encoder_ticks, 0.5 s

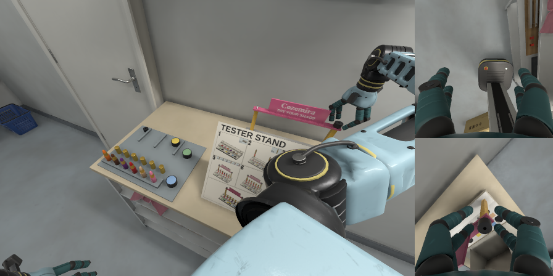R joints 63 130 -85 62 -67 84 -42, 23 -755 220, 0 1 -100, -90 44 0, 35, tips 19 -26 131, 19 26 131, -19 26 131, -19 -26 131. L joints 49 47 -67 119 -117 96 -24, 383 149 62, 0 0 -100, 0 -100 0, 112, tips 19 66 131, 19 -66 131, -19 -66 131, -19 66 131. Torso joints 753. Base. Head -50 45. Camera 103 -65 607, 45 -55 -70, -77 -64 0
2769,3526,1077,2756,1282,3008,1572,35,19,-26,131,19,26,131,-19,26,131,-19,-26,131,2608,2578,1288,3407,713,3137,1772,112,19,66,131,19,-66,131,-19,-66,131,-19,66,131,753,0,0,2048,1475,2555

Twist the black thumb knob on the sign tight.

2801,3514,1091,2751,1245,3025,1307,35,19,-26,131,19,26,131,-19,26,131,-19,-27,131,2608,2578,1288,3406,712,3137,1772,112,19,66,131,19,-66,131,-19,-66,131,-19,66,131,754,0,0,2048,1474,2555
